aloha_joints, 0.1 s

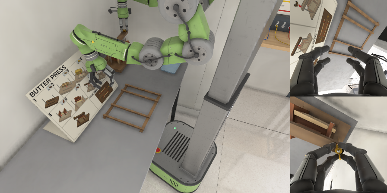R joints -6 33 40 22 141 116 -166, 648 -142 169, 0 0 -100, 68 -73 0, 5, tips 18 -14 147, 18 7 147, -18 13 147, -18 -6 147. L joints 20 -30 86 44 67 -157 84, 375 308 160, -27 -7 -96, -78 -57 26, 46, tips 18 30 146, 18 -31 147, -18 -31 146, -18 31 146. Torso joints 807. Base. Camera -200 742 819, 41 -54 -74, -79 -61 0
[0.343, -0.527, 1.503, 0.777, 1.167, -2.747, 1.460, 0.36, 0.018, 0.030, 0.146, 0.018, -0.031, 0.147, -0.018, -0.031, 0.146, -0.018, 0.031, 0.146, -0.098, 0.568, 0.694, 0.387, 2.467, 2.022, -2.898, 0.04, 0.018, -0.014, 0.147, 0.018, 0.007, 0.147, -0.018, 0.013, 0.147, -0.018, -0.006, 0.147, 0.807, 0.000, 0.000, 0.000]

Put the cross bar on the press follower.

[0.343, -0.527, 1.504, 0.777, 1.167, -2.747, 1.460, 0.36, 0.018, 0.031, 0.146, 0.018, -0.032, 0.146, -0.018, -0.031, 0.146, -0.018, 0.031, 0.146, -0.098, 0.567, 0.695, 0.387, 2.467, 2.022, -2.898, 0.00, 0.018, 0.011, 0.134, 0.018, -0.022, 0.126, -0.018, -0.021, 0.127, -0.018, 0.024, 0.126, 0.807, 0.000, 0.000, 0.000]
